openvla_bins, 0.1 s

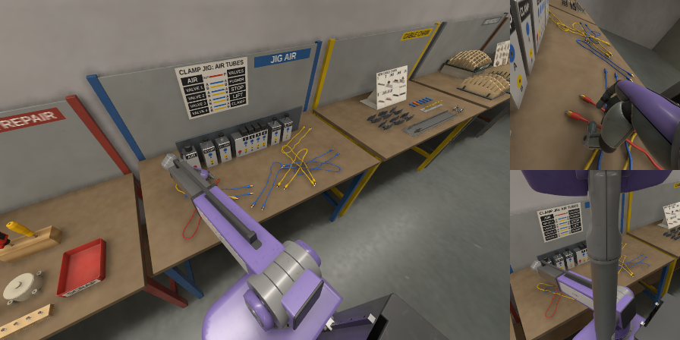R -275 57 1033, 3 49 87, 99 8 -8, 12, tips 17 26 104, 17 69 106, 6 36 87, -8 31 78, -18 32 70. Base. Camera 838, 0 -68 -73

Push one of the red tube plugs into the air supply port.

128 128 131 128 127 127 32 128 128 128 128 128 128 128 128 128 128 128 128 128 128 128 128 128 128
